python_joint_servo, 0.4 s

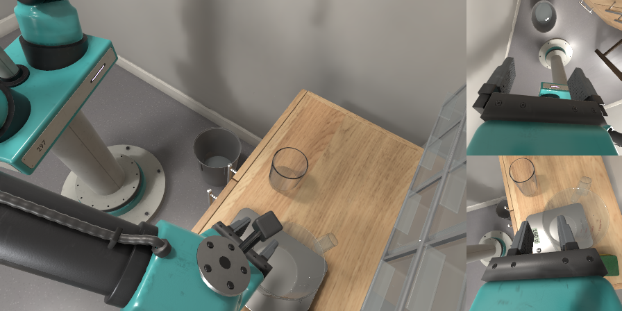R joints 9 42 74 38 52 -100, 747 -286 985, 37 69 -63, 90 -43 6, 44. L joints -9 18 108 -23 59 22, 547 287 1080, 0 0 -100, 0 -100 0, 94. Camera 729 -395 1419, -11 49 -87, 96 28 4
right.servo_j([0.158, 0.730, 1.286, 0.664, 0.902, -1.752])
right.gripper.move(0.044)
left.servo_j([-0.153, 0.312, 1.888, -0.403, 1.033, 0.376])
left.gripper.move(0.094)

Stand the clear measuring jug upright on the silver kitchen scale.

right.servo_j([0.195, 0.586, 1.387, 0.648, 0.959, -1.752])
